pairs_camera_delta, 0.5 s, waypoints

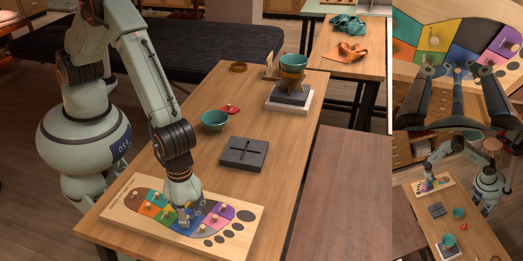R -23 222 868, 10 82 57, 80 28 -53, 6, tips 0 -11 145, 10 5 146, -9 5 146. Base. Camera 1570, -7 -81 -58

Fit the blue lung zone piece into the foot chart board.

position x=+0 y=+0 z=+0 grip=+18 thumb thumb_x=+0 thumb_y=-11 thumb_z=+0 index index_x=+10 index_y=+6 index_z=+0 middle middle_x=-11 middle_y=+7 middle_z=+0
